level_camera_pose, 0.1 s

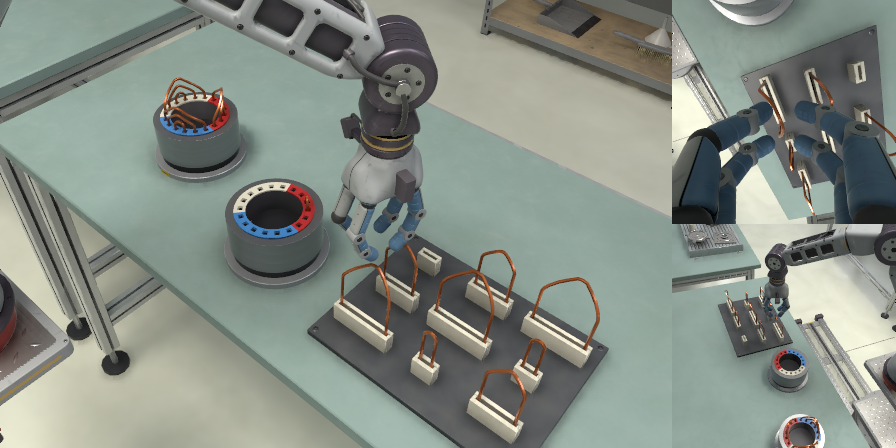R 56 609 590, -3 100 -1, 86 3 51, 19, tips 18 -17 147, 18 18 147, -18 17 147, -18 -17 147. Base. Camera 1636, 1 71 71, 100 -1 0
R514652398497600499586503551019t500500500i500500500m500500500r500500500 B500500500

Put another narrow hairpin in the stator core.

R520652389498600499581502559019
